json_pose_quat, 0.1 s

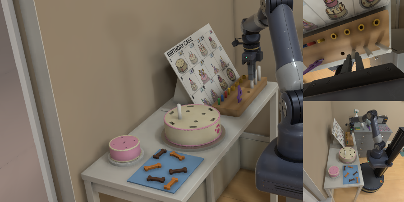R 374 -402 926, 0 0 -100, 0 -100 0, 13. Base. Camera -323 1450 1740, 50 -76 -41, -85 -51 -11
{"arm": {"position": [0.374, -0.402, 0.926], "rotation": [0.001, 1.000, 0.002, -0.001], "gripper": 0.013}, "base": [0.000, 0.000, 0.000]}

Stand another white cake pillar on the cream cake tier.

{"arm": {"position": [0.374, -0.402, 0.938], "gripper": 0.011}}
